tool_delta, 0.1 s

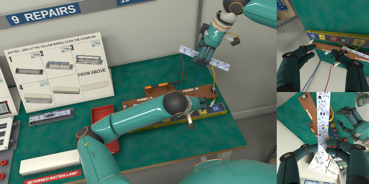R 143 605 648, -36 93 10, -20 2 -98, 17, tips 0 -19 129, 12 16 131, -12 14 130. L 127 776 562, 34 79 50, -93 37 5, 45, tips 0 31 146, 12 -30 147, -12 -30 147. Base. Camera 910, -8 76 64, 99 10 0

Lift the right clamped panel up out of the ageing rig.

R500500500500500500485t500503498i500496498m500497498 L502476518496497493501t500501500i500501500m500500500 B500500500
